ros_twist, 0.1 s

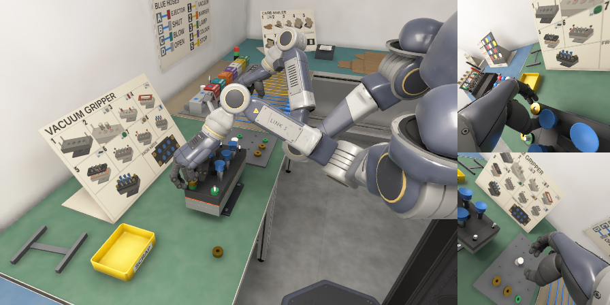R 490 -248 993, 1 0 -100, 98 21 1, 32, tips 15 23 124, 24 70 125, 7 70 126, -10 40 66, -21 39 60. L 515 95 934, 0 0 -100, -65 -76 0, 35, tips 15 -21 124, 23 -71 126, 6 -72 126, -10 -41 59, -22 -41 53. Base. Camera 210 572 1411, 32 -75 -57, -92 -40 0

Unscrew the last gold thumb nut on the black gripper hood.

right_twist: {linear: {x: 0.000, y: 0.000, z: 0.000}, angular: {x: 0.00, y: 0.00, z: 0.00}}
right_gripper: {position: 0.032}
right_thumb: {thumb_x: 0.000, thumb_y: 0.000, thumb_z: 0.000}
right_index: {index_x: 0.000, index_y: 0.000, index_z: 0.000}
right_middle: {middle_x: 0.000, middle_y: 0.000, middle_z: 0.000}
right_ring: {ring_x: 0.000, ring_y: 0.000, ring_z: 0.000}
right_little: {little_x: 0.000, little_y: 0.000, little_z: 0.000}
left_twist: {linear: {x: 0.000, y: 0.000, z: 0.000}, angular: {x: 0.00, y: 0.00, z: 0.00}}
left_gripper: {position: 0.036}
left_thumb: {thumb_x: 0.000, thumb_y: 0.000, thumb_z: 0.000}
left_index: {index_x: 0.000, index_y: 0.000, index_z: 0.000}
left_middle: {middle_x: 0.000, middle_y: 0.000, middle_z: 0.000}
left_ring: {ring_x: 0.000, ring_y: 0.004, ring_z: 0.020}
left_little: {little_x: -0.004, little_y: -0.008, little_z: 0.013}
cmd_vel: {linear: {x: 0.000, y: 0.000}, angular: {z: 0.00}}
